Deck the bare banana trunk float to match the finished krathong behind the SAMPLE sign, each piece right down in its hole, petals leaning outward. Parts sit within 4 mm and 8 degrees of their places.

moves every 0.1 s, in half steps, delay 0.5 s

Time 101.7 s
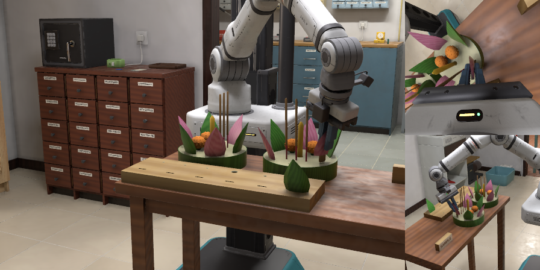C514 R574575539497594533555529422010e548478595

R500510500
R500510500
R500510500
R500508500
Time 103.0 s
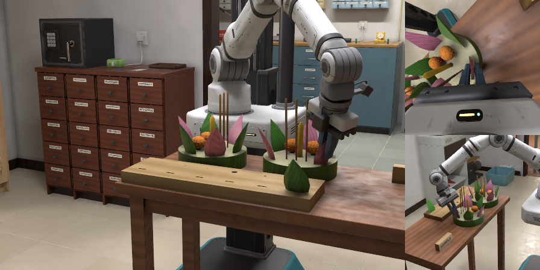C514 R574580539497594533556529422010e549480594

R501472487
R500454479
R501442475
R500434471500502500500
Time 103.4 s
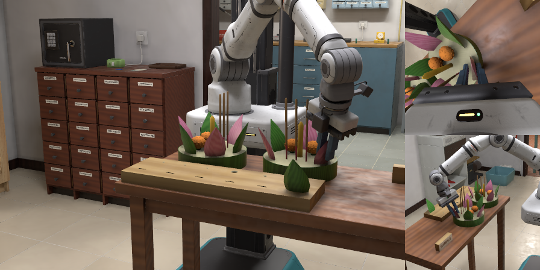C514 R574580540497594533555529422018e549480594

R499430467498506499500
R494436464498516499510
R486452465497526497500
R479470462494530495500
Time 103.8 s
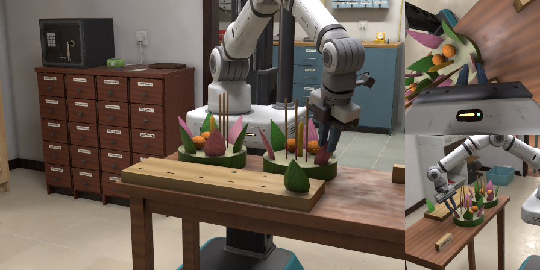C514 R574571536497594533555529422018e548480594

R472480462494532495500
R470486463496534495500
R468492461496534495500
R466496462496534495500
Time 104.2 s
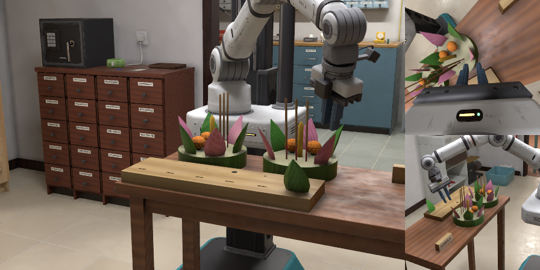C514 R573558528502595531547527416021e545480593

R467500464498534494500
R465504464500534492500
R463508465500532492500
R463508467500532492500
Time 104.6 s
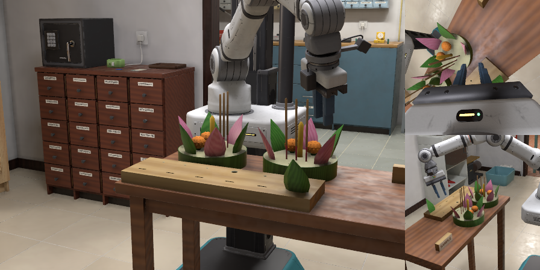C514 R567555519513596526525522406028e539481591

R465510466502532491500
R463512467504532491500
R463514467504532491500
R464514469505532490500
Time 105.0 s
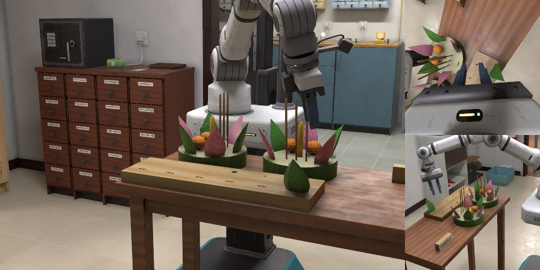C514 R559556511524595521502521402028e532484588

R464516469505532490500
R466520470505530490500
R466524470506526492500
R474528476505518494500
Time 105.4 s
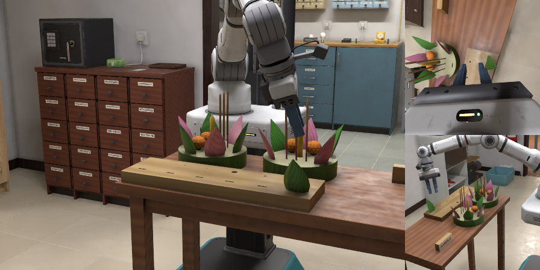C514 R552558503535592516480524405028e525489584

R492528488
R506520498499502498500
R507510502
R501504502
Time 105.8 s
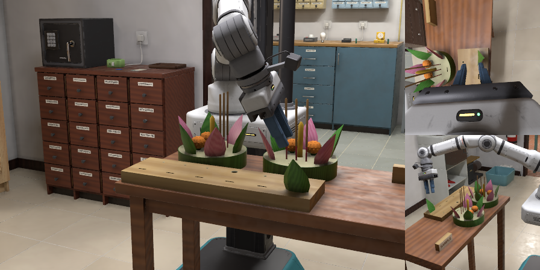C514 R544562496544589511461530413028e519496581

hold
hold
hold
R511520503501502502500
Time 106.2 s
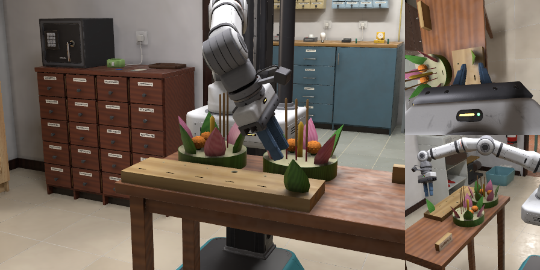C514 R544567495546588510459532415028e518499579

R523540508
R531552508500502500500
R531554508
R527548507
R520536505
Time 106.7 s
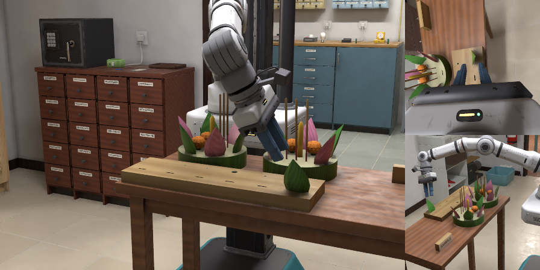C514 R544568495546588510458532415028e518499580

R509518504
R503506503
hold
R500498500500500500480
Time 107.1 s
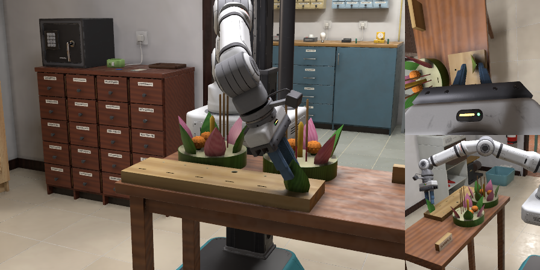C514 R551579496546588510457532415028e521500579

hold
hold
hold
hold
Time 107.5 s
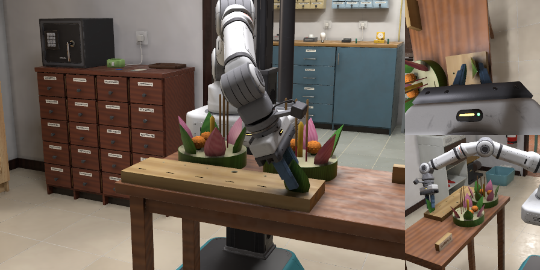C514 R552582497546588510457532415028e522501579

hold
R502496501
R502486499
R501472502
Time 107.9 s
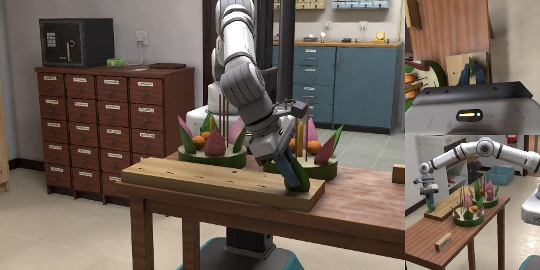C514 R552582497546588510457532415010e522501579

R500464508
R501464518
R505466546
R509468574500498500500
R510470593498496501500
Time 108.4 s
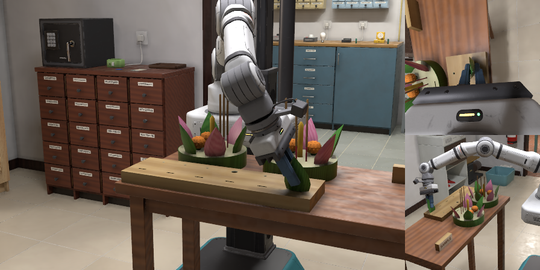C514 R552580497546588510457532415010e522499579

R508476600
R507482602499496502500
R509488597
R508498579
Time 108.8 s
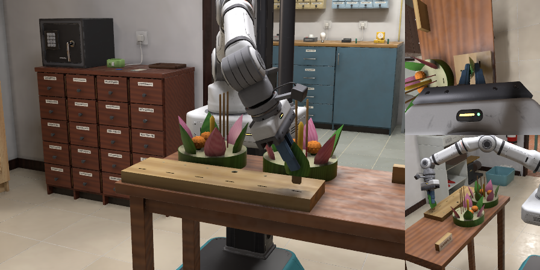C514 R553573504546588510457532415010e523486586

R505508555500498500500
R502520529
R501524510
R501518502
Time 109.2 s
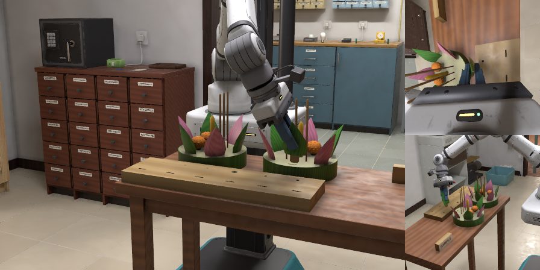C514 R555568525545589509459530414010e524467601

hold
hold
hold
hold
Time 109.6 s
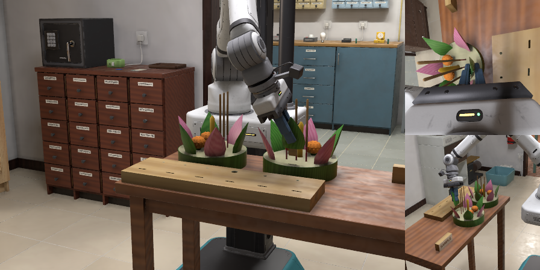C514 R556571535545589509460529413010e524464604

R499502498
R499504498
R499506498
R500506500
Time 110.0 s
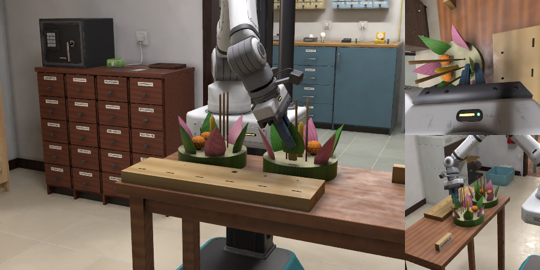C514 R556572535545589510460529413010e524465603

R500508500
R500508500
R500508500
R499508502
R501510502
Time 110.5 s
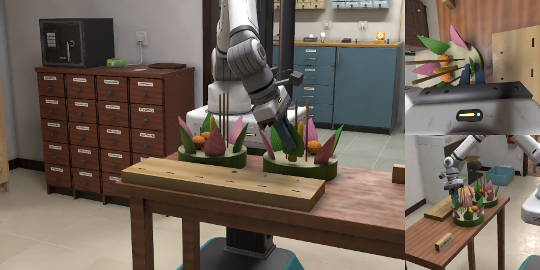C514 R556573535545589510460529413010e524465603

R500512500
R500512500
R500510500
R500510500
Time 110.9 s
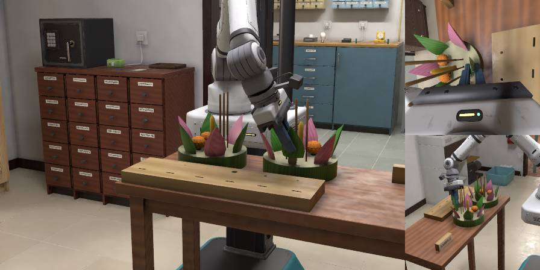C514 R556575535545589510460529413010e524466602

R500510500
hold
hold
R500502500500500500508
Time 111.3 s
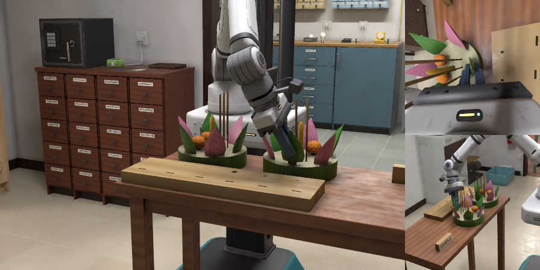C514 R556578535545589510460530413010e524467601

hold
hold
hold
R498496501
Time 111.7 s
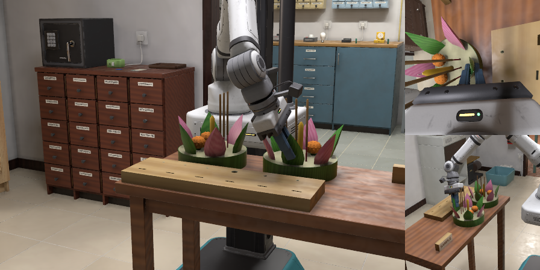C514 R556579535545589510460530413010e524468600

R489480499
R479462493
R470448490
R466440489501500502500
R462434492500500506500
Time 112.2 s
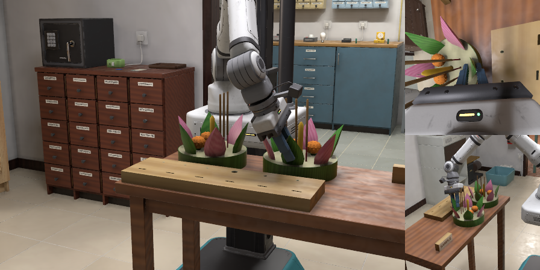C514 R556579535545589510460530413018e524468600

R464430492498500513540
R471426492494500523540
R477422492492500531540
R484422496493500533534
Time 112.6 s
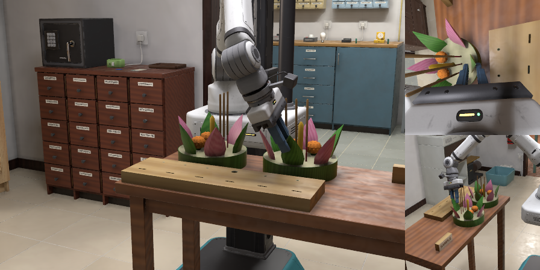C514 R551571533545589510460529413018e521464604

R489426499492500531500
R493442498495500524500
R498458499498498515500
R499480498
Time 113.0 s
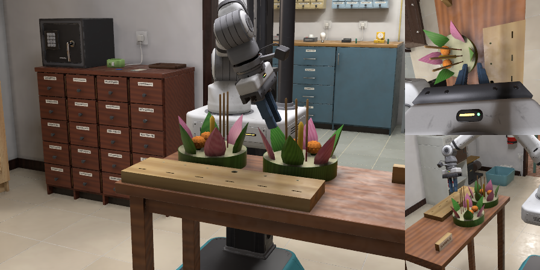C514 R544555531533594507457521413030e522458611

R500494500501500502500
hold
hold
hold
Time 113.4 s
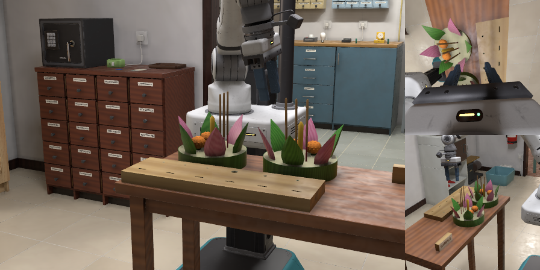C514 R541541531513599502454508412060e525453618

hold
hold
hold
hold
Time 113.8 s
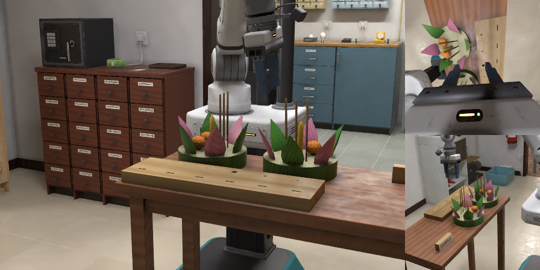C514 R541540531511599502454508412060e526453618

hold
hold
hold
hold
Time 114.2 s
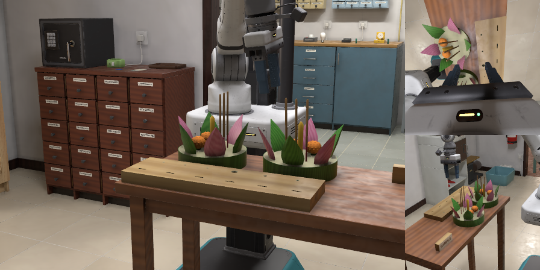C514 R541540531512599502454508412060e526453618

hold
hold
hold
hold
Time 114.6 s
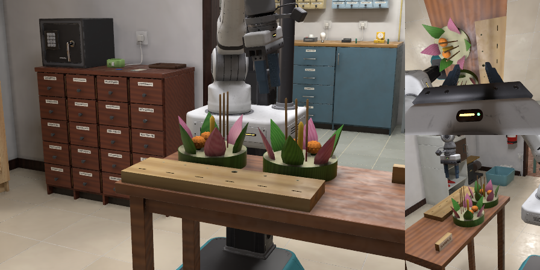C514 R541540531512599502454508412060e526453618

done
